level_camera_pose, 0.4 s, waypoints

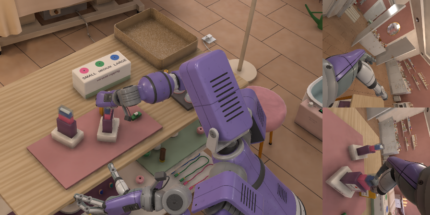R -128 1520 1539, 4 81 58, -100 -1 8, 13, tips 15 25 124, 16 62 126, 7 45 62, -10 43 56. L -104 1110 838, -70 7 71, 67 -26 69, 96, tips 15 12 123, 21 -106 124, 4 -106 125, -13 -107 122. Base. Camera 1697, 4 70 71, 100 -6 0
R468880635504581558400499508013t500500500i500500500m500500500r500500500 L474777460430507571567474569096t500500500i500500500m500500500r500500500 B500500500

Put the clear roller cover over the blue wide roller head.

R468880635504581558400500508014t500499500i500501500
